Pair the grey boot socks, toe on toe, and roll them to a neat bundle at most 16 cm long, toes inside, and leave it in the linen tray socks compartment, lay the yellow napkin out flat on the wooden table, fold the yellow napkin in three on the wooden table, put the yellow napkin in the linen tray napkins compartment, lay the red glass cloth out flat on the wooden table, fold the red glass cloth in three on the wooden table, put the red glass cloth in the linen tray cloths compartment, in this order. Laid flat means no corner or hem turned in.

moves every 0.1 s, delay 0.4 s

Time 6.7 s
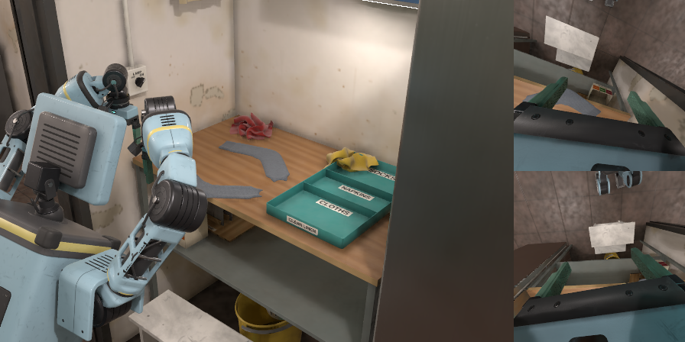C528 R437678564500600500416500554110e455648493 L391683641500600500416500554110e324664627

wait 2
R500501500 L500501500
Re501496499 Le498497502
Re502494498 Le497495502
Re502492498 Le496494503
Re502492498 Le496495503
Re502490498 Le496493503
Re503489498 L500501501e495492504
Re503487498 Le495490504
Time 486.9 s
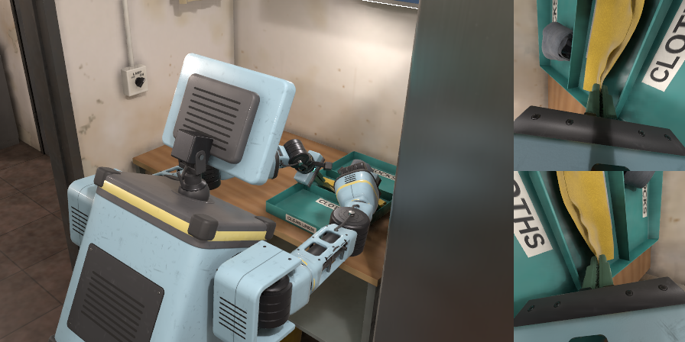C528 R591731633541575552549434556002e551688529 L552731667547574547451567444003e456690608

R500499500500500500515 L500500501500500500514
R501498501500500500509 L500499502500500500509
R502498502 L501497501
R501498502500500500504 L502497501500500500503
R501498502 L502498501
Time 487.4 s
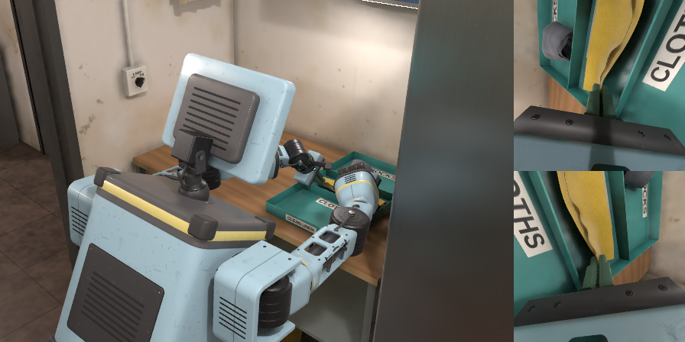C528 R591731633541575552549433556002e551688529 L552731667547574547451567444003e456690608

L502499501
hold
hold
hold
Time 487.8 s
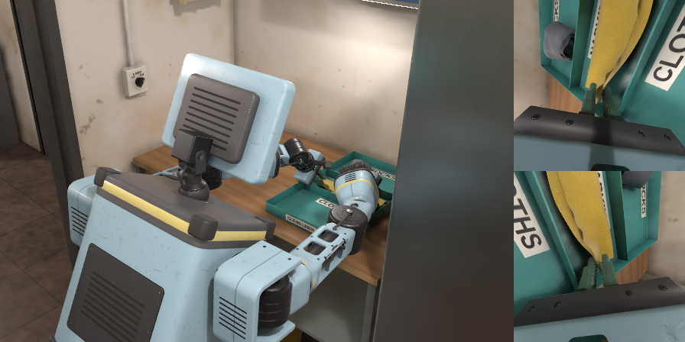C528 R592731634541575552549433556011e550687530 L552731668547574547451567444013e457689608

hold
R500500500
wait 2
R499498499 L499497499
R497495496 L497495497
R496492493 L494492495
R494490492 L493491493
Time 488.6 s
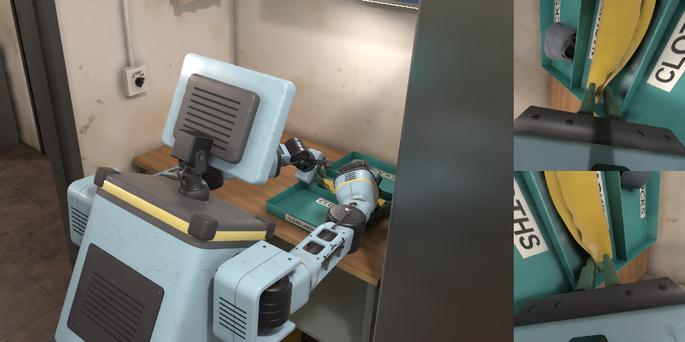C528 R592730634541575552549433556015e549687531 L553730668547574547451567444016e458689607

R493488492 L492488493
R493486493 L492486492
R492485494 L492485493
R490485495500500500505 L493485494500500500504
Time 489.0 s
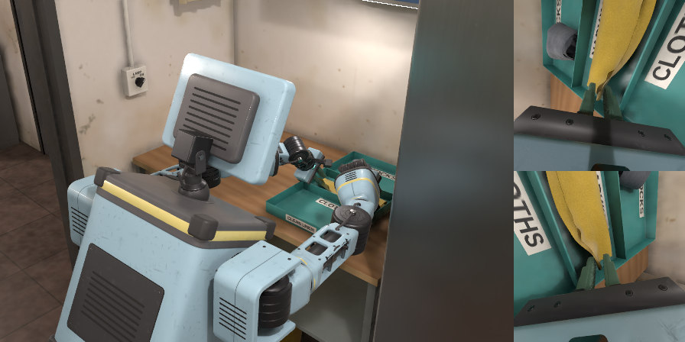C528 R591729633541575552549433556015e553686528 L552729667547574547451567444016e455689609

R490485497 L493486495
R489486499 L493486495
R489487501500500501497 L494487496
R491489501 L495489497
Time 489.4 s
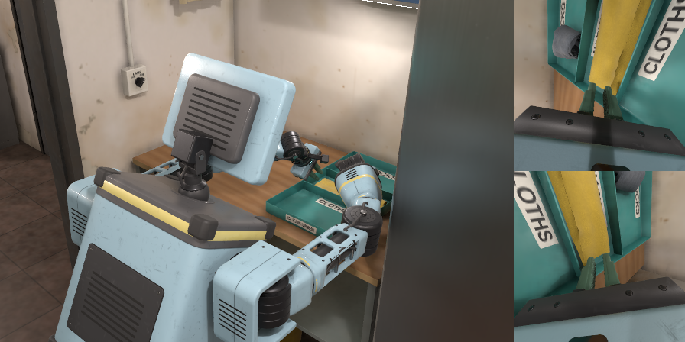C528 R588723629541574553549433556015e558684523 L549723664547574548451567444016e449687614

R493491502 L496492498
R495494502 L498494499500500500503
R497497501
L500499500500500500496
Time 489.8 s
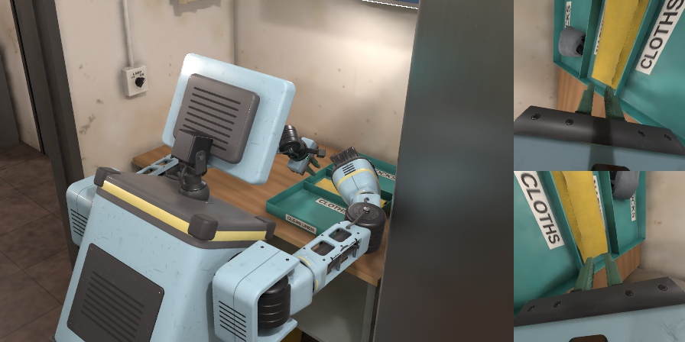C528 R583716628541574553549433556017e559680522 L545716662547574548451567444020e445684616

hold
hold
R500500500
hold
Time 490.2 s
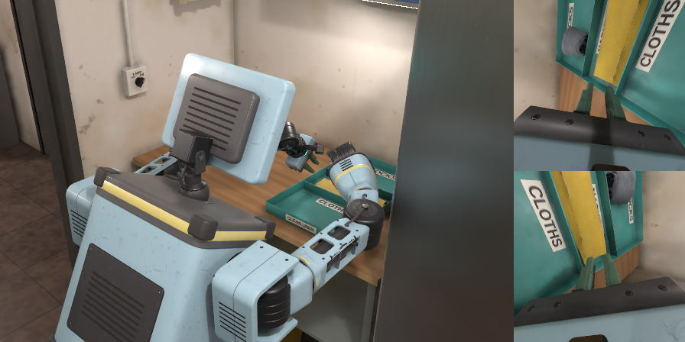C528 R581713629541575553550434556017e559679523 L544713661547574548451567444023e444683617

hold
R500496500 L500496500
R500487500500500499500e497489500 L500487500e500488498
R499476500e494479500 L500476499e500478495
R499470500e492473500 L500469499e501472494
R500474500500500500500e492476500 L500474499500500500500e501475494
R501481500e493480499 L500481500e501480494
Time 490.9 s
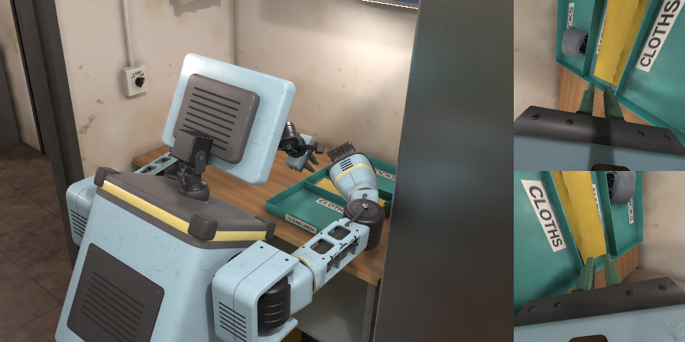C528 R581713629541575553550434556017e559679523 L544713661547574548451567444018e444682617

R500485500e492482499 L500485501e501482493
R500490500e490484500 L500491501e502483491
R500499500499500501500e488488502 L500499500499500501500e503487490
R500506500 L500506500
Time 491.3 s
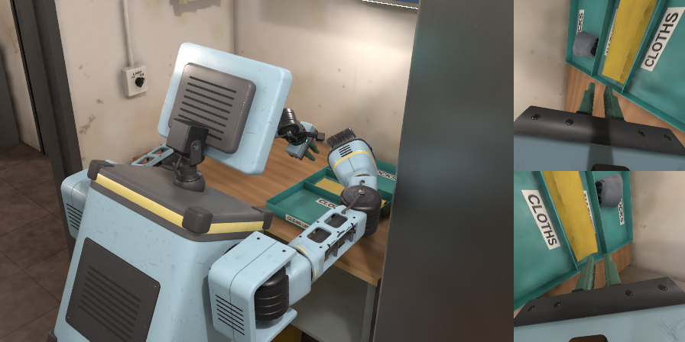C528 R580701629542574553549433556017e556668523 L544701661548574548451568444018e444672615

hold
hold
hold
L499498500
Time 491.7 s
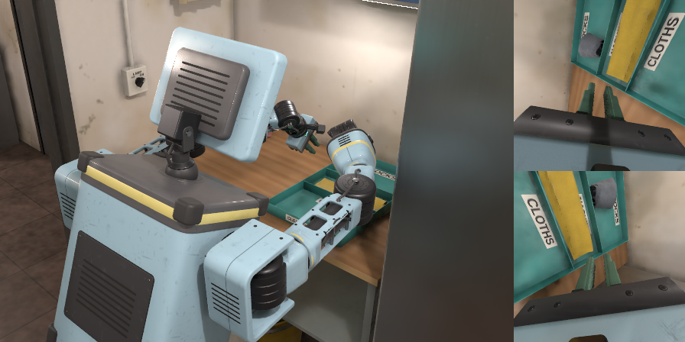C528 R581696629541574553549433556017e551661523 L544696661547574548451567444018e445664611

L495500504500498498500
L491500510499495496505
L484499516498492494500
L479499520497490492500
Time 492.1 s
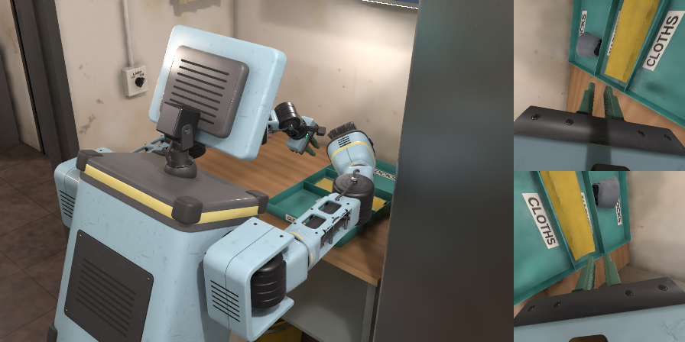C528 R581698629541575552549434556017e551662523 L544698661547575547451566444018e446665611

L474499524497487490500
L472499526497486489500
L472499528496486489500
L471500528496486489505
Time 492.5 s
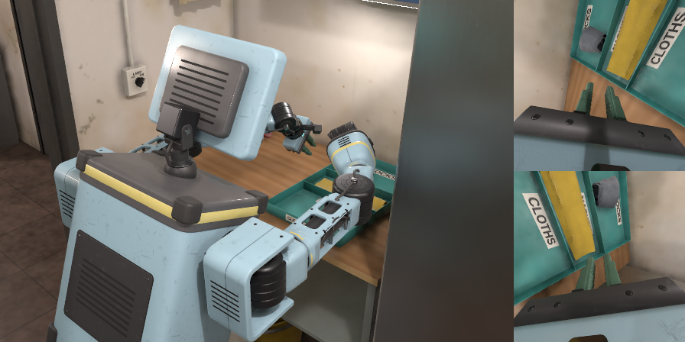C528 R581698629541575552549434556017e551662523 L541698664547573549457568441023e441666613

L471500527497485489500
L470500528497485490500
L470500528497486490500
L470499528497486489500
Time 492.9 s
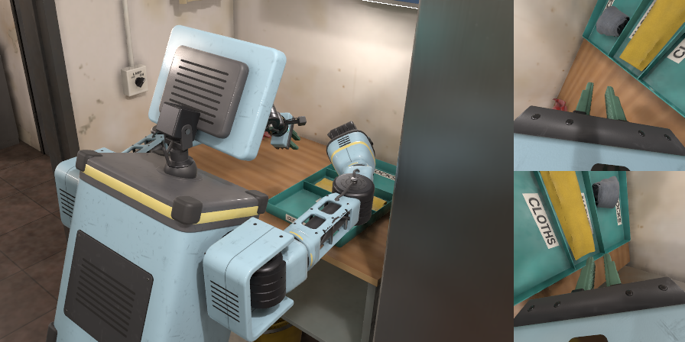C528 R581698629541575552549434556017e551662523 L528698676548568556483569430023e430668618

L469499528496486489500
L468499529496486489500
L468499530497485489504
L468500529497485490503
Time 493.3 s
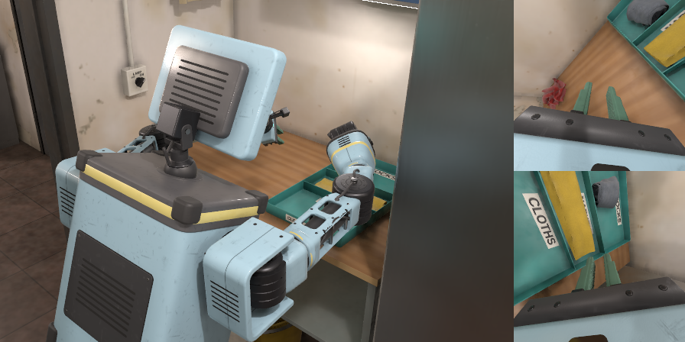C528 R581698629541575552549434556017e551662523 L515698688545563563510566426028e421671621

L468501529497486490500
L467500529497486489504
L466500528497485489500
L464500527497485489500
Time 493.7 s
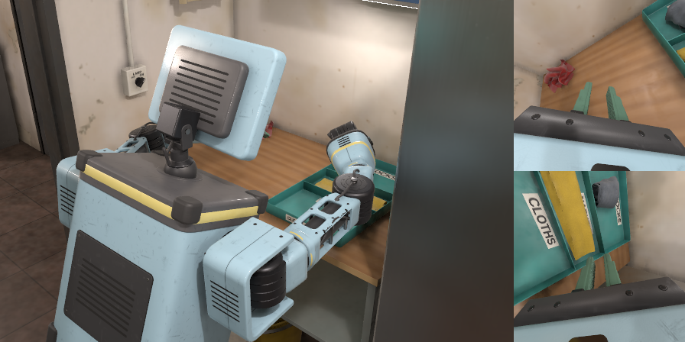C528 R581698629541575552549434556017e551662523 L501697701541559569537558428028e414673622

L462501525497486489500
L460500523496486490503
L458500521496486490500
L457500519497486489500
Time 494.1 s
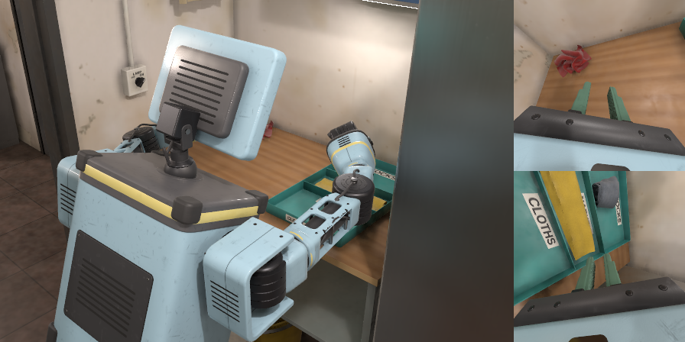C528 R581698629541575552549434556017e551662523 L487698713535557575561547436032e409675623

L454501518497485489500e481498500
L452500517497485489503
L451500516497486489500
L452502515496486490500
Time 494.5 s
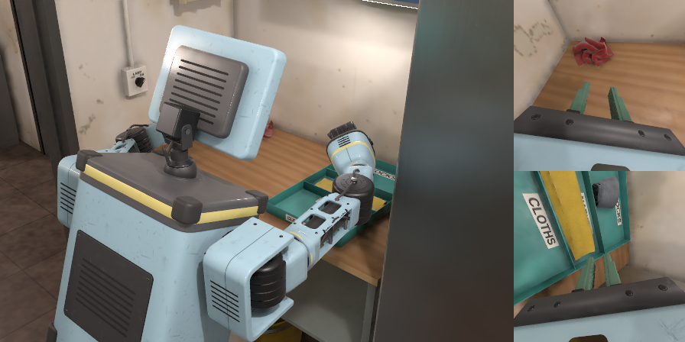C528 R581698629541575552549434556017e551662523 L469698723527556578580532449035e403675623

L455500515497487491500
L459501513497488492500
L468501510498491493500
L479500507499494495505
